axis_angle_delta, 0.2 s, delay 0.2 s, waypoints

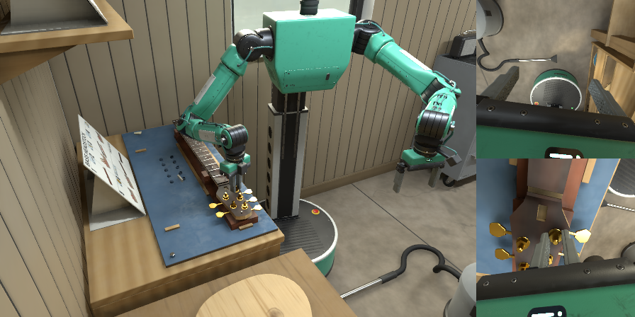R 436 -379 82, 1 0 -100, -57 82 0, 19. L 702 130 197, 0 0 -100, 0 -100 0, 110. Base. Camera 1442 -556 833, -84 16 -52, 20 98 -2

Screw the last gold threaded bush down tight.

right position: 0.1 0.0 0.0; rotation: 0.04 0.11 0.99 2.0; gripper: 2.6
left position: 0.0 0.0 0.0; rotation: -0.76 -0.42 0.50 0.1
base: 0.0 0.0 0.0
